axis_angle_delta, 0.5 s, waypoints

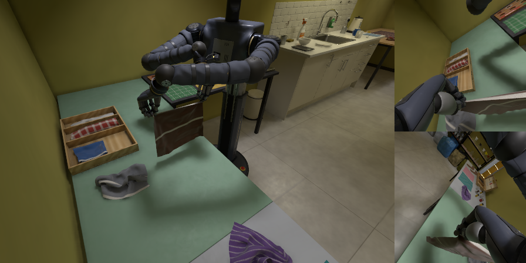R 367 73 287, 16 -7 -99, 40 92 -1, 0, tips 9 53 122, 20 43 123, 3 56 129, -12 47 122, -28 49 109. L 619 -11 287, 0 0 -100, -6 100 0, 0, tips 14 -41 125, 20 -50 125, 5 -47 126, -13 -47 121, -28 -49 109. Base. Camera 1059 566 732, -63 -48 -61, -62 78 2

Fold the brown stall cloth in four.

right position: 0.1 0.0 -0.6; rotation: 0.44 -0.89 0.10 0.3; thumb: 0.8 1.9 -1.0; index: -0.1 -1.0 -0.5; middle: 0.2 -1.4 -0.7; little: 0.0 0.0 0.0
left position: -0.1 0.0 0.1; thumb: 0.4 -2.7 -1.2; index: 0.0 1.6 -0.7; middle: 0.0 0.8 -0.4; ring: 0.0 0.0 0.0; little: 0.0 0.0 0.0
base: 0.0 0.0 0.0
